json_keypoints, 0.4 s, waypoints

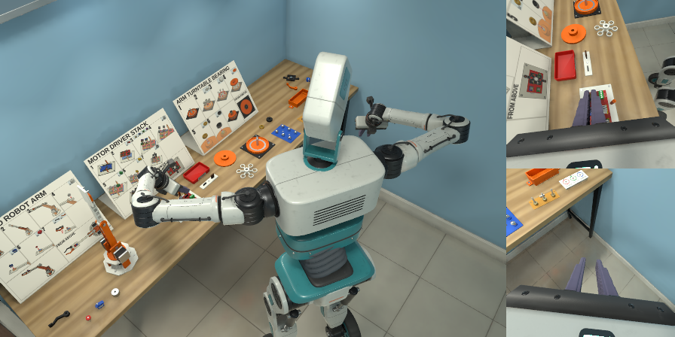R 477 -463 119, 46 -19 -87, -38 -92 0, 25. L 504 382 71, 28 -49 -83, -87 -50 0, 4. Base. Camera -695 461 1403, 66 -21 -72, -35 -94 -4
{"right": {"points": [421.7, -440.0, 222.8, 486.0, -441.9, 118.9, 468.6, -483.8, 118.9]}, "left": {"points": [470.6, 440.8, 170.7, 493.9, 376.3, 71.4, 514.9, 388.5, 71.4]}, "base": [0.0, 0.0, 0.000]}

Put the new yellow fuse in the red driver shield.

{"right": {"points": [421.3, -440.1, 222.6, 485.8, -441.8, 118.9, 468.7, -483.8, 118.9]}, "left": {"points": [470.2, 441.9, 161.6, 495.4, 378.6, 62.3, 512.7, 388.6, 62.3]}, "base": [0.3, -0.1, 0.000]}
